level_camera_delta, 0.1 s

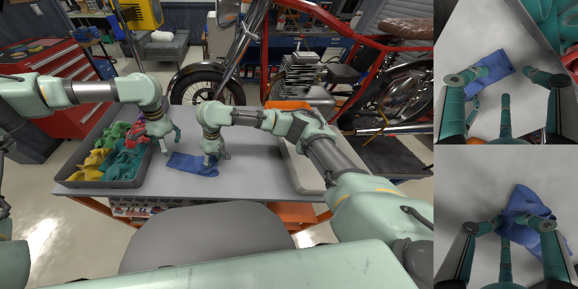R -18 514 351, -1 100 -1, -99 -1 -11, 26, tips 0 -16 147, 23 13 146, -18 10 147. L -195 440 365, 0 100 0, -96 0 26, 66, tips 0 41 147, 35 -21 146, -35 -20 147. Base. Head -7 50. Camera 1418, 0 77 64, 100 0 0

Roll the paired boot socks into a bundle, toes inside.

R501503501501500500491t500506500i497499500m506497500 L500500500500500500501t500500500i500500500m500500500 B500500500
